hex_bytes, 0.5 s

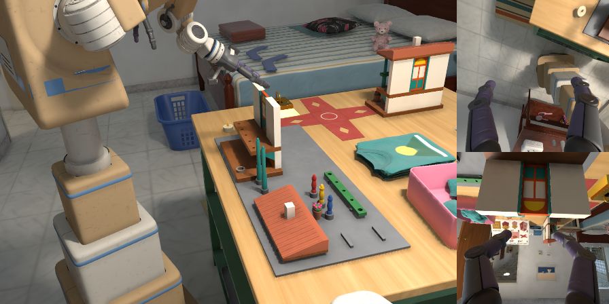R 64 407 1195, 77 61 19, -23 -1 97, 72, tips 0 -45 146, 0 44 146. L -322 348 1513, 0 100 0, 56 0 -83, 126, tips 0 75 146, 0 -74 147. Base. Camera 1457, -3 47 88, 100 7 0

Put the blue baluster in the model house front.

7947E26A881C93D80C6E3800800800800800800800800800800800800000800800800800800800800800800
